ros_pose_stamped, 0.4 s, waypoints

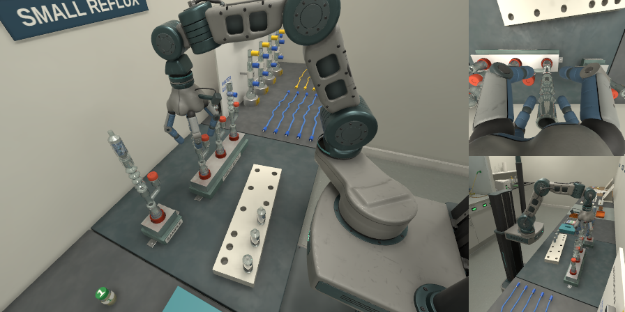R 558 -12 240, 0 0 -100, 70 71 0, 71, tips 0 -45 157, 44 0 157, 0 45 158, -45 0 158. Base. Camera 193 390 604, 38 -65 -66, -89 -45 -7
pose: {position: {x: 0.5576, y: -0.0120, z: 0.2397}, orientation: {x: -0.379, y: -0.925, z: 0.000, w: 0.001}}
gripper: {position: 0.0714}
thumb: {thumb_x: 0.0000, thumb_y: -0.0455, thumb_z: 0.1572}
index: {index_x: 0.0444, index_y: 0.0000, index_z: 0.1574}
middle: {middle_x: 0.0000, middle_y: 0.0449, middle_z: 0.1577}
ring: {ring_x: -0.0448, ring_y: 0.0000, ring_z: 0.1575}
base: {forward: 0.0000, left: 0.0000, turn_left: 0.000}

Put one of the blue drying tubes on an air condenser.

pose: {position: {x: 0.5547, y: -0.0123, z: 0.2431}, orientation: {x: -0.379, y: -0.925, z: 0.000, w: 0.000}}
gripper: {position: 0.0754}
thumb: {thumb_x: 0.0000, thumb_y: -0.0472, thumb_z: 0.1569}
index: {index_x: 0.0471, index_y: 0.0000, index_z: 0.1569}
middle: {middle_x: 0.0000, middle_y: 0.0475, middle_z: 0.1574}
ring: {ring_x: -0.0473, ring_y: 0.0000, ring_z: 0.1574}
